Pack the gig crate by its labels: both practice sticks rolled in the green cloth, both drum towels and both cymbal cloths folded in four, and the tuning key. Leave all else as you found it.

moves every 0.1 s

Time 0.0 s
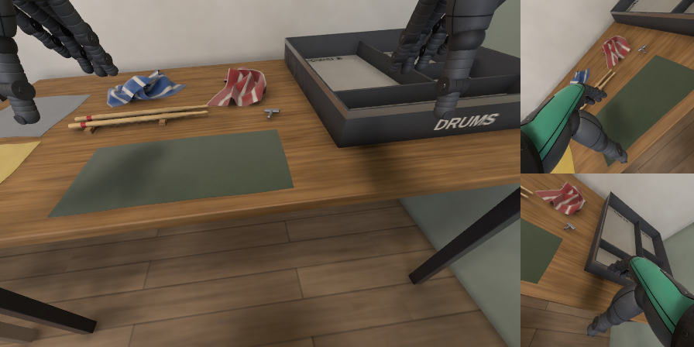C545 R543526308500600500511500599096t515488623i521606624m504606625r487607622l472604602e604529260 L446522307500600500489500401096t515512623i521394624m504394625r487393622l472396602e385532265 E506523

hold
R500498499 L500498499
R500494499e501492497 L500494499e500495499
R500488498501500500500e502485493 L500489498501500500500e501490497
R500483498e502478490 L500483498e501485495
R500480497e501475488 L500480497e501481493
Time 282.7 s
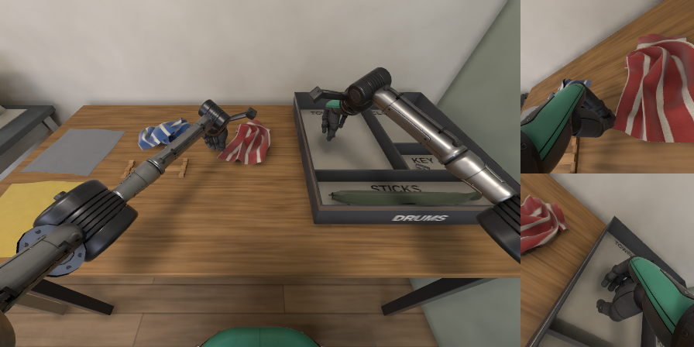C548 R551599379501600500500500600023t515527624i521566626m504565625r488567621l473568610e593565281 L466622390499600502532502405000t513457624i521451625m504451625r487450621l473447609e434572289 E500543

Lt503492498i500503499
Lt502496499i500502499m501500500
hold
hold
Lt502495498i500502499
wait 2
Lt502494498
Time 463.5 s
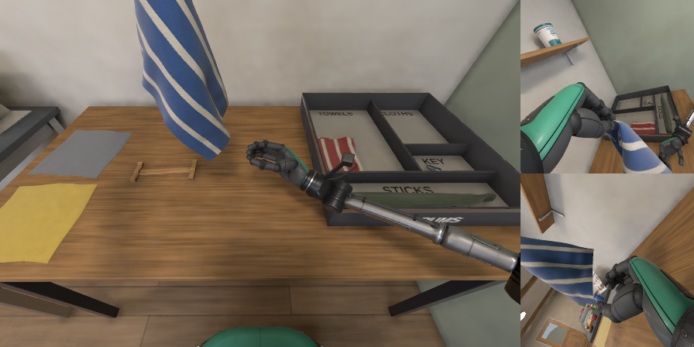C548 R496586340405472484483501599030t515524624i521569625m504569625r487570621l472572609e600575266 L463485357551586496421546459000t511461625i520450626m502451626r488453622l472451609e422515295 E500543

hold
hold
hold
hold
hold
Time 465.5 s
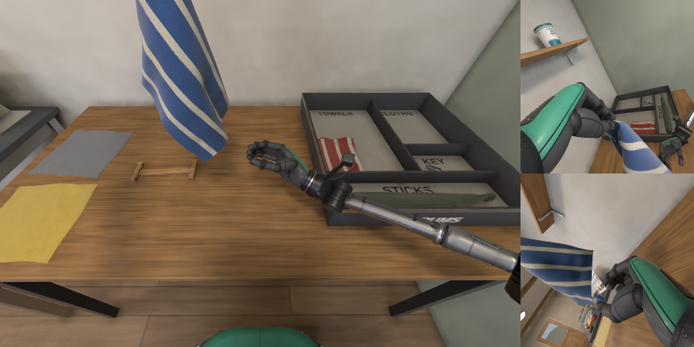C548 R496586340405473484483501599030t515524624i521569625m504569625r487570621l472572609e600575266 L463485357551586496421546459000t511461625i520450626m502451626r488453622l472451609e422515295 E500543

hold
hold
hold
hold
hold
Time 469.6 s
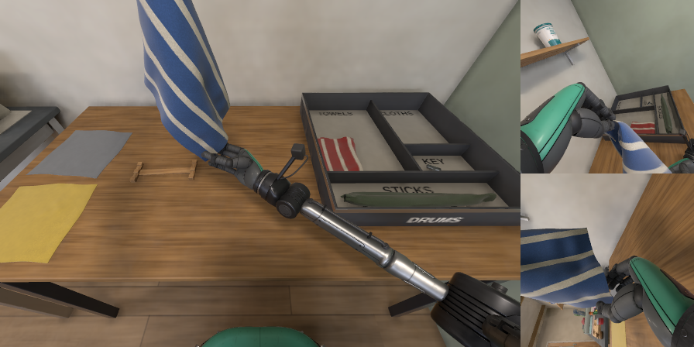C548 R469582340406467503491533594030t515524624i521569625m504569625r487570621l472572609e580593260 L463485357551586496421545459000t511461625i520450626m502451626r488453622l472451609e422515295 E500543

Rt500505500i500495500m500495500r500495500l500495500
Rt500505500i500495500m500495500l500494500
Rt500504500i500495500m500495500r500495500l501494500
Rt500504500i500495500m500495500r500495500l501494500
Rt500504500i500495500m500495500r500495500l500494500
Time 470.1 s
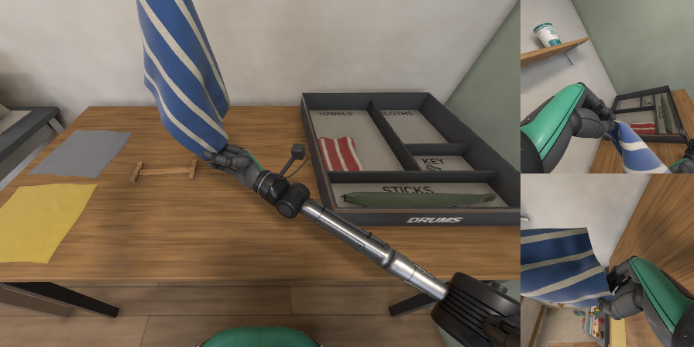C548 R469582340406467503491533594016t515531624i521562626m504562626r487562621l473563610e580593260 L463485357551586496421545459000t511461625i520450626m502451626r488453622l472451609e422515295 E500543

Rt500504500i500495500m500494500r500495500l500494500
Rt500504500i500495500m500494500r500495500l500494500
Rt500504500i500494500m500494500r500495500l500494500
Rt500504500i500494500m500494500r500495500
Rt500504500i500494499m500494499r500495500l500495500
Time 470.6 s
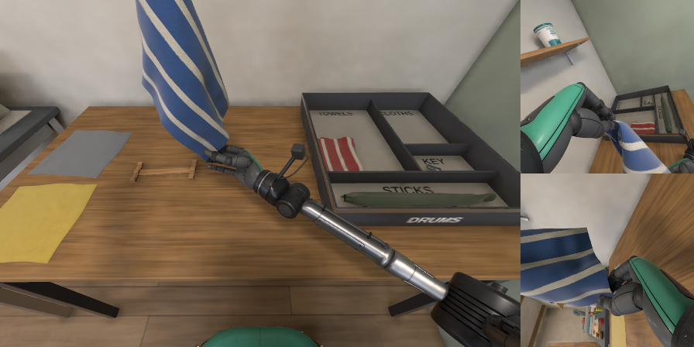C548 R469582340406467503491533594001t515537624i521553626m504553626r487554622l472554610e580593260 L463485357551586496421545459000t511461625i520450626m502451626r488453622l472451609e422515295 E500543

Rt500505500i500494499m500494500r500495500l500495500
Rt500506500i500495499r500495500
Rt500507499r500496500
Rt500509497i500495498m500496498
Rt501517494i499490497m501494497
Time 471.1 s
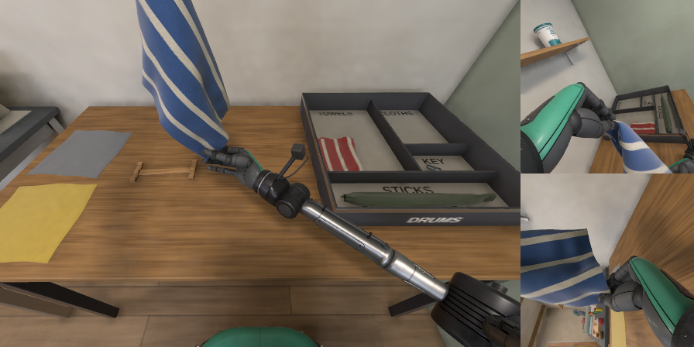C548 R469582340406467503491533594000t516538626i521551626m504549627r487548622l472549610e580593260 L463485357551586496421545459000t511461625i520450626m502451626r488453622l472451609e422515295 E500543

Rt502525490i498487495m501492496
Rt502526489i498486494m501492495
Ri499486494
hold
hold
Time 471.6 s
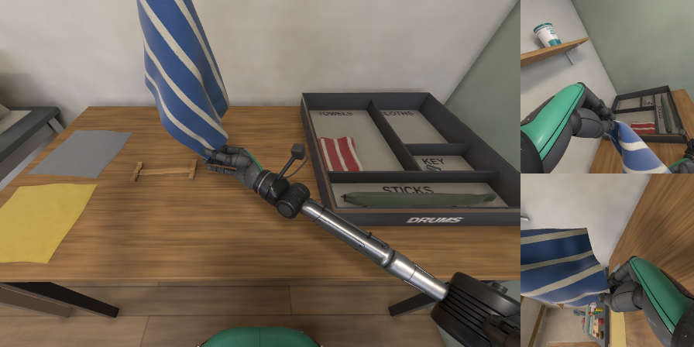C548 R469582340406467503491533594000t516540625i522550626m504548626r487547622l472549610e580593260 L463485357551586496421545459000t511461625i520450626m502451626r488453622l472451609e422515295 E500543

hold
Rt501524490m500493496
hold
hold
hold
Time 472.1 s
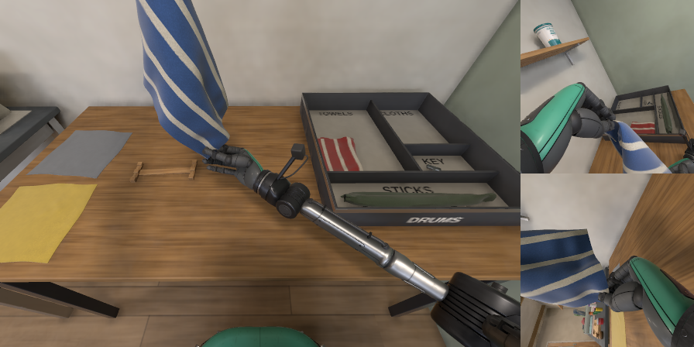C548 R469582340406467503491533594000t516540625i522551626m503546624r487547622l472549610e580593260 L463485357551586496421545459000t511461625i520450626m502451626r488453622l472451609e422515295 E500543

hold
hold
hold
hold
hold
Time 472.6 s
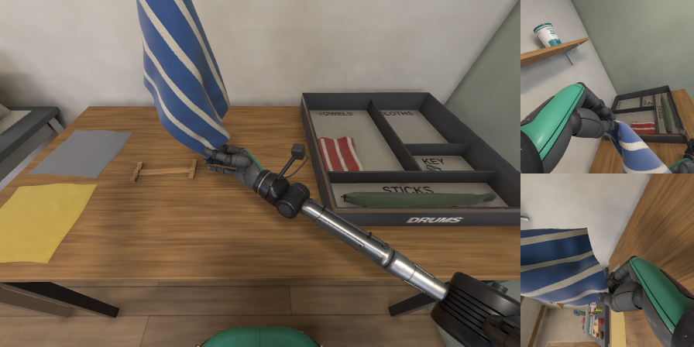C548 R469582340406467503491533594000t516540625i522551626m503545624r487547622l472549610e580593260 L463485357551586496421545459000t511461625i520450626m502451626r488453622l472451609e422515295 E500543

hold
hold
hold
hold
hold
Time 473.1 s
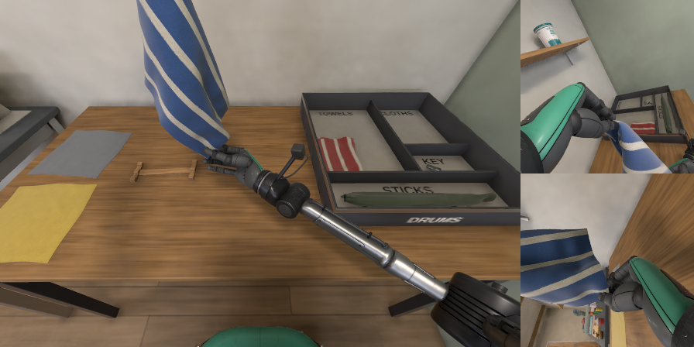C548 R469582340406467503491533594000t516540625i522551626m503545624r487547622l472549610e580593260 L463485357551586496421545459000t511461625i520450626m502451626r488453622l472451609e422515295 E500543

hold
hold
hold
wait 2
R511493501503501497500 L488502499499497500500
R522486502507502494500 L476505499499493500500
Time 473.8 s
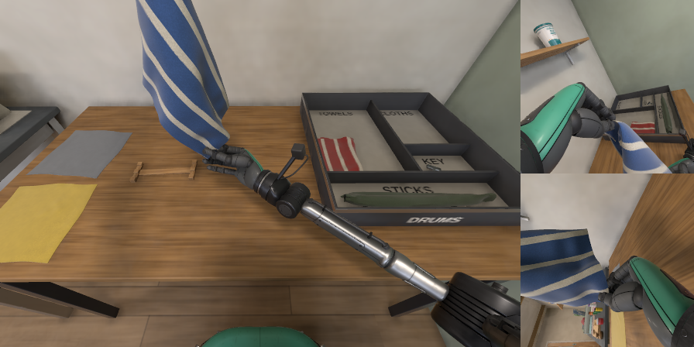C548 R470582340406467503491533594000t516540625i522551626m503545624r487547622l472549610e581593260 L463485357551586496421545459000t511461625i520450626m502451626r488453622l472451609e421516295 E500543

R527482504510503492500 L468507498498490499500
R525481505510503492500 L469508497498490499500
R525481506509503491500 L471510498497491498500
R525480506509503491500 L473512499497491498500
R524481505509504491500 L475513499497491498500
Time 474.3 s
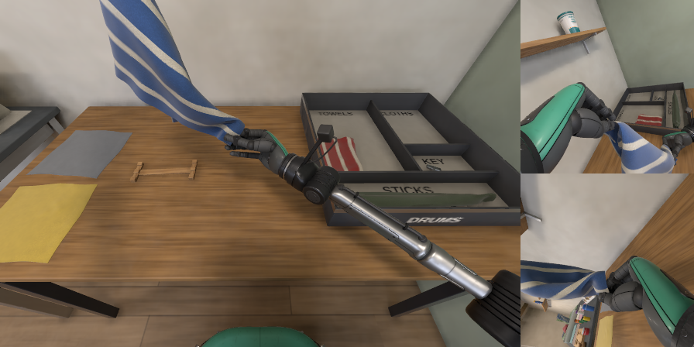C548 R484573342402482504501517599000t516541625i522550626m503545624r487547622l472549610e592587259 L447490357553585502430545444000t512461625i520450626m502451626r488453622l472451609e411525292 E500543

R523481504509504490500 L476513499497491499500
R522481504509504490500 L478513499497492498500
R521479505509504490500 L480514500497492498500
R520479505508504489500 L483516500496492497500
R520479505508504489500 L484517500496492497500
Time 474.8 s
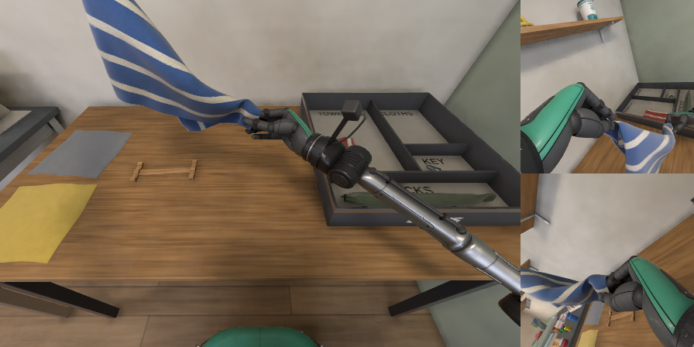C548 R495564345400499510510501600000t516541625i522550626m503545624r487547622l472549610e600581259 L436497357556583505441544432000t512461625i520450626m502451626r488453622l472451609e403534289 E500543

R520478505508505488500e516481503 L485519499496492496500
R519478504507505488500 L485520499496492496500
R518478504507505488500 L485522499496492495500
R517479505507506487500 L484523499497491494500
R516478505507506487500 L485525499497491493500e486527482
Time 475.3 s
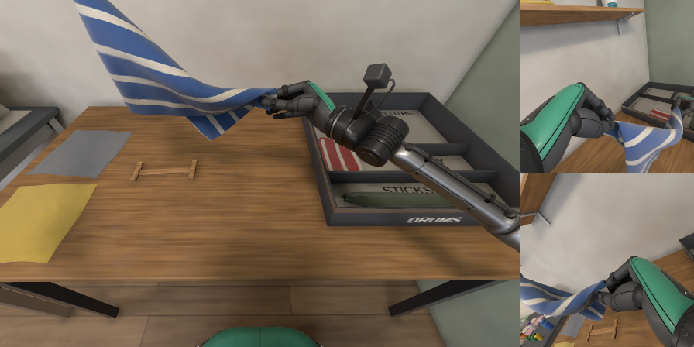C548 R504554348404519520517486598000t516541625i522550626m503545624r487547622l472549610e607572260 L429508357561578509456543422000t512461625i520450626m502451626r488453622l472451609e397546283 E500543

R516477505506506487500 L487525499496492493500
R515477504505506486500 L489526499496492493500
R513478505505506486500 L490527499496492493500
R511478504505505486500 L491528499496492493500
R508479504504505487500 L492529499496493492500
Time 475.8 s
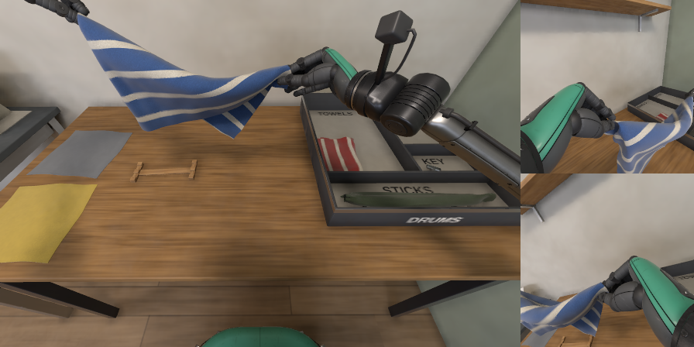C548 R512544351413538531522472594000t516541625i522550626m503545624r487547622l472549610e611563263 L423521357569571514473543414000t512461625i520450626m502451626r488453622l472451609e392559274 E500543

R505479504503505487500 L494530499496494493500
R502479504503505487500 L497530499496495493500
R501479504503505487500 L500529500496495493500
R499479504502504487500 L503528501496495493500
R498479504502504487500 L506527501496495493500
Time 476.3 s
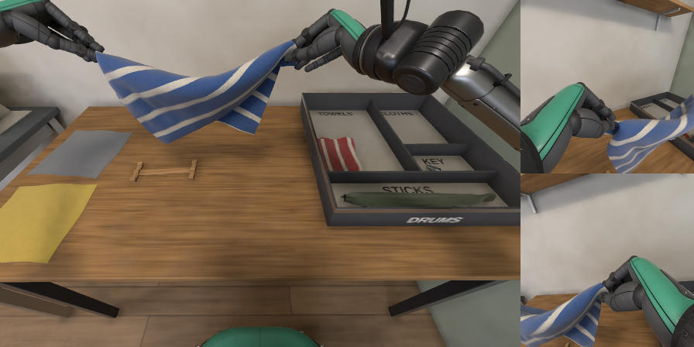C548 R514534353427555541522463590000t516541625i522550626m503545624r487547622l472549610e609556271 L422535357576563516487539409000t512461625i520450626m502451626r488453622l472451609e393571265 E500543

R498479504501504487500 L508528500495496493500
R498480503501504487500e490480519 L511529500495497494500
R497480503501504487500e489479518 L514529501495497494500
R497480504501504487500 L517529502495497493500
R497480505500504488500 L520529502495497492500
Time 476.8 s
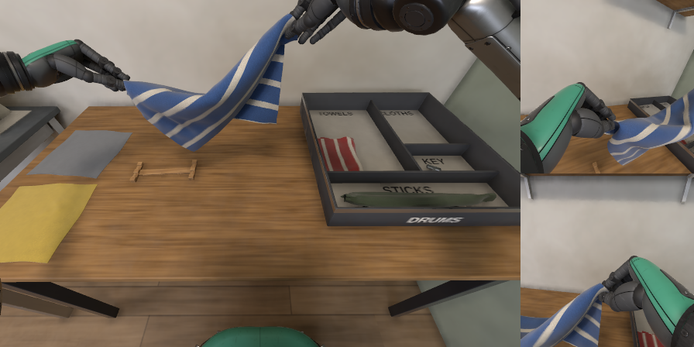C548 R513525355444569546519457588000t516541625i522550626m503545624r487547622l472549610e603546280 L429549357582555516497532405000t512461625i520450626m502451626r488453622l472451609e397581259 E500543

R496481505499503488500 L522531502495498492500
R495481504499503488500 L524530502496498493500
R495480504500503488500 L526530502495499493500
R494481504499504488500 L529531502495499492500
R493481505499504489500 L531532502495499492500
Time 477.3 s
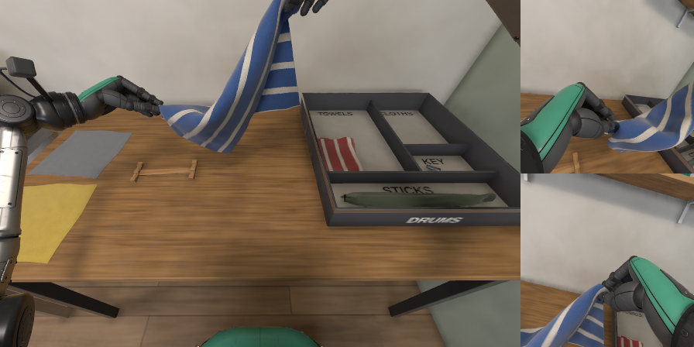C548 R512516358462579548515454588000t516541625i522551626m503545624r487547622l472549610e594536289 L441565358588545514504524403000t512461625i520450626m502451626r488453622l472451609e405590254 E500543

R492481505499503489500 L533533502495500492500
R491481504499503489500 L535532503495501492500
R491482503498503490500 L533531504496501493500
R494489502499502493500 L521520503497500495500
R498495500 L509508501499500498500
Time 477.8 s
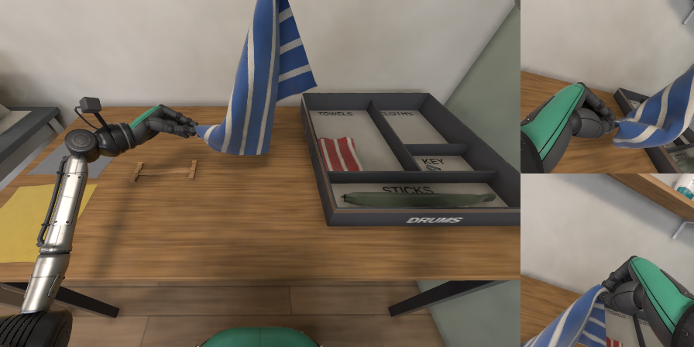C548 R508508360478586547511455589000t516542625i522551626m503546624r487547622l472549610e584526293 L457579359593535511506516401000t512461625i520450626m502451626r488453622l472451609e415597251 E500543

hold
L500499499
hold
hold
hold
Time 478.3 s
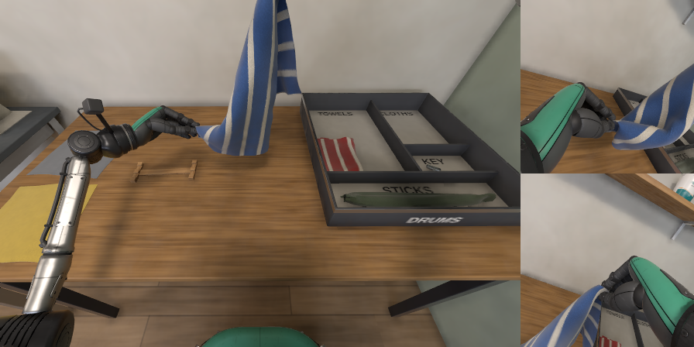C548 R508508360479586547511454588000t516542625i522551626m503546624r487547622l472549610e584525294 L457579359593534511506516401000t512461625i520450626m502451626r488453622l472451609e415597251 E500543

hold
hold
hold
hold
hold
